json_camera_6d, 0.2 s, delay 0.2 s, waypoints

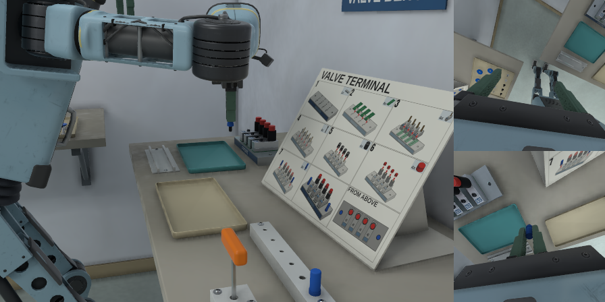R 9 -85 1115, 0 96 27, 7 27 -96, 14. L -312 -424 1430, 0 96 28, 44 25 -86, 110. Base. Camera 381, -1 -96 -28
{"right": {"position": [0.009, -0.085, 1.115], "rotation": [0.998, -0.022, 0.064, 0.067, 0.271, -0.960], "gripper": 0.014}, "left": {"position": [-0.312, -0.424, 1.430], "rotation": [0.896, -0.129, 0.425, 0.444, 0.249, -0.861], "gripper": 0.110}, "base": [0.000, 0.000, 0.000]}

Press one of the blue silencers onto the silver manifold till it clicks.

{"right": {"position": [0.021, -0.117, 1.225], "rotation": [0.989, -0.048, 0.140, 0.148, 0.279, -0.949], "gripper": 0.008}, "left": {"position": [-0.312, -0.424, 1.430], "rotation": [0.896, -0.129, 0.425, 0.444, 0.248, -0.861], "gripper": 0.110}, "base": [0.000, 0.000, 0.000]}
